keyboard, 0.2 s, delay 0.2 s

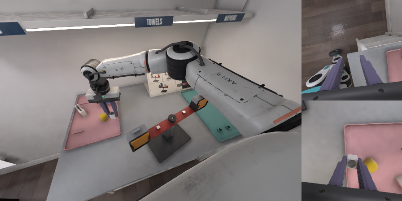R -204 435 330, 0 100 0, -99 0 -13, 27. L -405 306 -16, 0 100 0, -25 0 97, 45. Base. Head -25 45. Camera 1362, 0 71 71, 100 0 0

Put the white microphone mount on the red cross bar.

R> d21 r15 s2 q2 x27
